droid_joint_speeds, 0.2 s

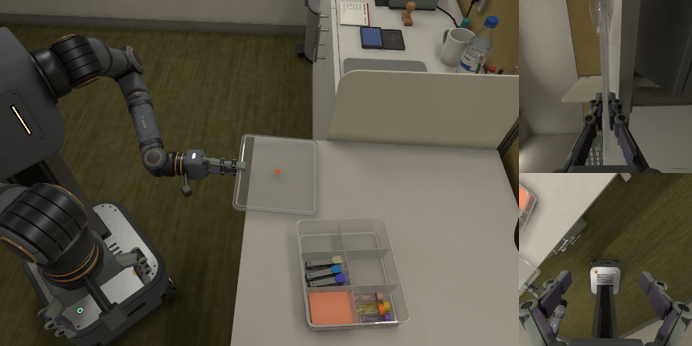R joints 109 -21 4 7 -112 23, 610 12 308, 0 0 -100, 0 -100 0, 106. L joints -49 33 128 -75 -65 16, 357 445 25, 71 70 -1, -1 0 -100, 7. Torso joints 552. Camera 919 41 900, -47 39 -79, 65 76 0

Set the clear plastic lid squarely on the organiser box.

[-0.02, 0.00, 0.03, -0.01, -0.01, 0.00, 0.00, -0.09, 0.54, 0.25, 0.39, -0.42, -0.05, 1.00, 0.000]
